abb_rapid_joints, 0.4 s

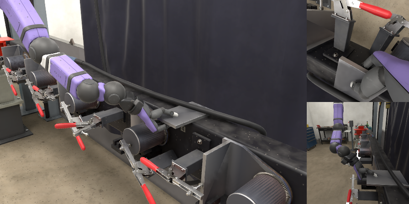R joints -9 38 39 -50 -29 162, 622 322 989, 36 93 0, 8 -3 -100, 5, tips 16 36 122, 22 57 122, 0 55 123, -13 55 119, -27 73 108. Torso joints 434. Base. Camera 1280 -346 1436, -70 61 -38, 65 76 0
MoveAbsJ [-8.6,37.6,39.4,-50.0,-28.9,161.6], vmax, fine, tool0;
g_MoveTo 5.4;
Set_thumb [15.6,35.6,121.8];
Set_index [22.0,56.6,121.6];
Set_middle [0.5,55.3,123.3];
Set_ring [-12.5,54.7,119.3];
Set_little [-27.2,73.4,107.8];
Set_torso [434.0];
Set_base [0.0,0.0,0.0];

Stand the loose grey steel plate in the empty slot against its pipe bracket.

MoveAbsJ [-3.9,36.5,41.3,-54.6,-30.3,161.7], vmax, fine, tool0;
g_MoveTo 0.0;
Set_thumb [20.6,73.1,99.3];
Set_index [19.7,36.0,113.2];
Set_middle [5.2,40.8,116.1];
Set_ring [-11.7,50.3,117.3];
Set_little [-26.9,73.4,107.9];
Set_base [0.0,0.1,0.0];
